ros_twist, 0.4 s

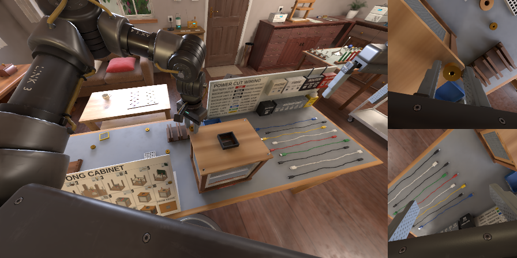R 521 -360 1232, 0 0 -100, 0 100 0, 110. L 470 97 1038, 0 0 -100, 49 87 0, 35. Base. Head 12 50. Camera 126 16 1454, 63 13 -77, 21 -98 0

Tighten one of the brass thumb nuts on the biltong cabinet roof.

right_twist: {linear: {x: 0.000, y: 0.000, z: 0.000}, angular: {x: 0.00, y: 0.00, z: 0.00}}
right_gripper: {position: 0.110}
left_twist: {linear: {x: 0.000, y: 0.002, z: 0.001}, angular: {x: 0.00, y: 0.00, z: -0.74}}
left_gripper: {position: 0.013}
cmd_vel: {linear: {x: 0.000, y: 0.000}, angular: {z: 0.000}}
head: {pan: 0.00, tilt: 0.00}
